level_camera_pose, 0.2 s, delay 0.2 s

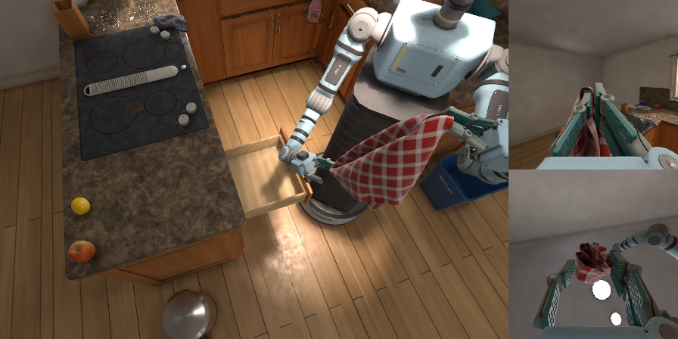R 238 830 390, 45 -62 -64, 83 3 56, 60. L 350 414 300, -92 -26 28, 29 0 96, 3. Camera 1970, 0 90 44, 100 0 0
R560707348545438436583503556060 L587604325408474528529500596003

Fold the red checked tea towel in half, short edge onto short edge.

R560707346543438434585503553100 L587604325408474528529500596000
